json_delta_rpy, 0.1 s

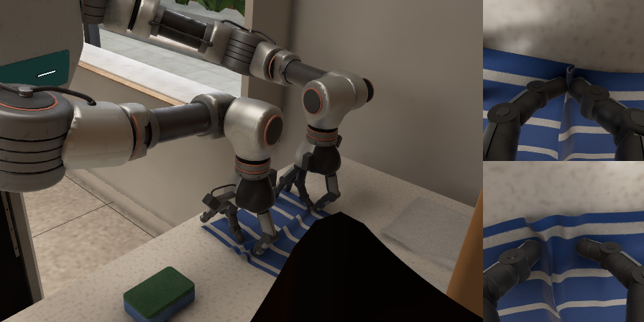R 581 88 16, 1 0 -100, -95 33 0, 29, tips 0 -28 143, 23 99 132, 0 18 144, -23 99 132. L 637 274 17, 1 0 -100, 98 -18 1, 0, tips 0 13 144, 23 -78 145, 0 -3 146, -23 -81 144. Base. Camera 866 -517 535, -40 79 -47, 88 48 5

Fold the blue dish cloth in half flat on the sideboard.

{"right": {"position": {"x": -0.1, "y": 0.4, "z": 0.0}, "grip": 0.06, "thumb": {"thumb_x": 0.0, "thumb_y": -8.2, "thumb_z": 2.4}, "index": {"index_x": 0.0, "index_y": 2.4, "index_z": -1.8}, "middle": {"middle_x": 0.0, "middle_y": 12.1, "middle_z": 4.0}, "ring": {"ring_x": 0.0, "ring_y": 2.4, "ring_z": -1.8}}}
